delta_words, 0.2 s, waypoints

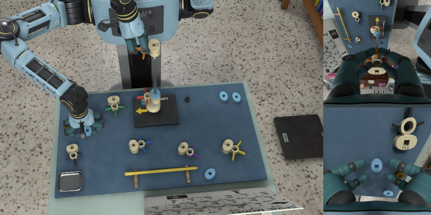R -265 1176 631, 1 100 0, -97 1 -23, 40, tips 19 -28 112, 19 28 113, -19 28 112, -19 -28 112. L -56 830 730, 21 98 2, -9 0 100, 2, tips 19 9 129, 19 -9 129, -19 -16 131, -19 16 131. Base. Camera 1219, 1 85 53, 100 -1 0

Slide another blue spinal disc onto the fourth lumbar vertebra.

R right 1 down 7 tipaway 0 close 2t500500500i500500499m500500500r500500499 L right 1 down 2 away 1 close 2t500488494i500519490m500529484r500472485 B500500500
